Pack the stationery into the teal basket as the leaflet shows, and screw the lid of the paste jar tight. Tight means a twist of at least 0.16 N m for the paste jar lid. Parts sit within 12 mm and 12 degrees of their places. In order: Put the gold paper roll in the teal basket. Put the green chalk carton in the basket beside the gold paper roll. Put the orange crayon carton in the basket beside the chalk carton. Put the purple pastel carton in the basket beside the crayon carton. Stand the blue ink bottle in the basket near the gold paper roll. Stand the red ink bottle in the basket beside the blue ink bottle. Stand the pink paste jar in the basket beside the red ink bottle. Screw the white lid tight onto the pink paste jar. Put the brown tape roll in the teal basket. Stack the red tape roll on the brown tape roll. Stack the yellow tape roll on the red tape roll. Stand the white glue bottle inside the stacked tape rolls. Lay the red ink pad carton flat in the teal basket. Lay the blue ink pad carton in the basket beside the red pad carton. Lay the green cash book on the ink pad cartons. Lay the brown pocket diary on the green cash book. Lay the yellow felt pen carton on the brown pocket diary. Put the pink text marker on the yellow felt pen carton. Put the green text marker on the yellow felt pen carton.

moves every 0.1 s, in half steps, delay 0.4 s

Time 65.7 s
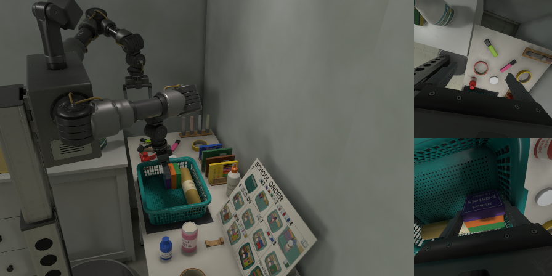C531 R459728557518598505472500596087e482622520 L416680640500600500594500533110e366589668

R500500500500500500505
hold
hold
hold
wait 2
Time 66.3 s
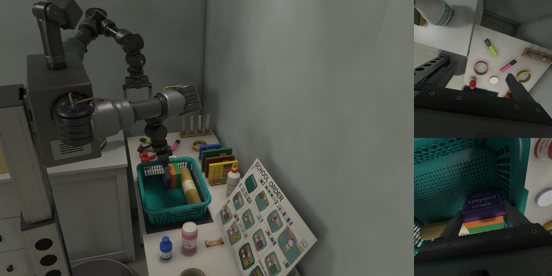C531 R459728557518598505472500596092e482622520 L416680640500600500594500533110e366589668

hold
R499492498
R496480497
R495460498
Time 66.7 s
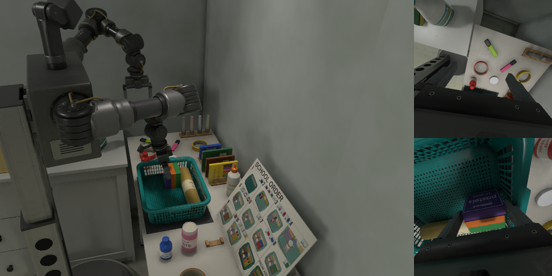C531 R459728557518598505472500596092e482622520 L416680640500600500594500533110e366589668

R495446491501504502500
R514448461504522503500
R533460427505540506500
R542478402506554508500
R542490393509560509500
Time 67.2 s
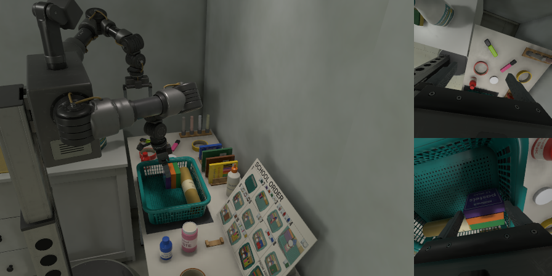C531 R459724557518598505472500596092e482619520 L416680640500600500594500533110e366589668

R537496392507560510500
R530496391506560508500
R524494389505560509500
R519492387505560509500e529492380
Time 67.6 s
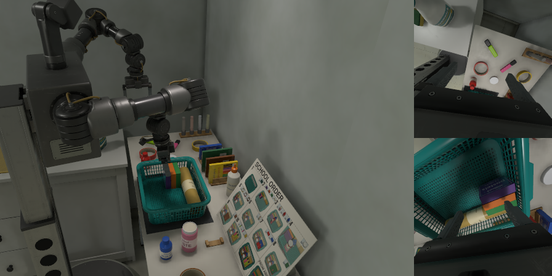C531 R464715545516599504496496600092e490613508 L416680641500600500594500533110e366589668

R516494386504560507500e520492384
R511496385504560507500e512494382
R506494383502558508500
R502492380502558508500
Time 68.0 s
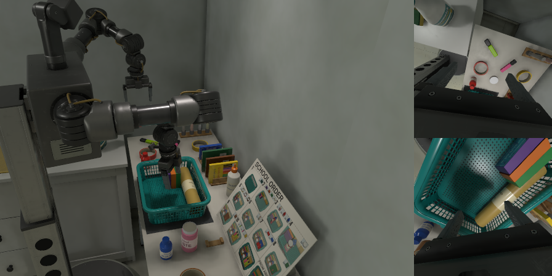C531 R470714522511599504539492592092e500613484 L416680640500600500594500533110e366589668

R496490381502558508500e483508352
R489492380501558506500e470516347
R486492384499556507500
R486492388499554507500
